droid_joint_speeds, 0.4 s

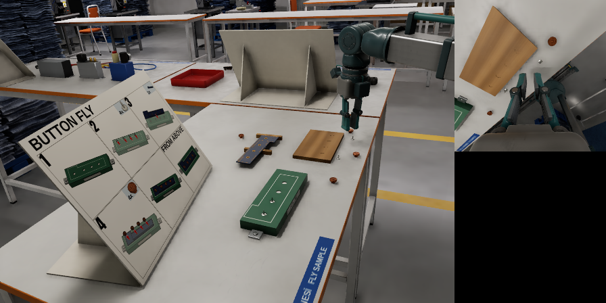R joints 10 94 102 102 0 -92 18, 709 -117 60, 2 -1 -100, -48 -88 -1, 14. Torso joints 605. Base. Camera 262 778 468, 65 -62 -44, -71 -70 -8

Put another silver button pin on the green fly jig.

[0.07, -0.04, 0.012, 0.012, 0.01, -0.01, -0.07, 0.85, 0.000, 0.000, 0.000, 0.000]
